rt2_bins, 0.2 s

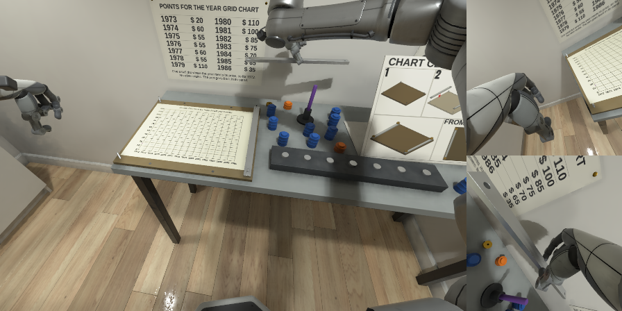R 802 -311 986, -8 -49 -87, 99 -16 0, 7, tips 17 34 122, 21 66 123, 7 49 68, -11 46 60. L 601 400 944, 0 0 -100, -100 0 0, 21, tips 15 -25 122, 17 -77 124, 6 -47 80, -11 -44 71. Base. Camera 136 -12 1275, 67 -8 -74, -12 -99 0

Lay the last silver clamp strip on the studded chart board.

0 128 128 128 128 128 128 255 128 128 128 128 128 128 128 128 128 128 128 128 128 128 128 128 128 128 203 128 128 128 128 128 128 128 128 128 128 128 128 126 134 140
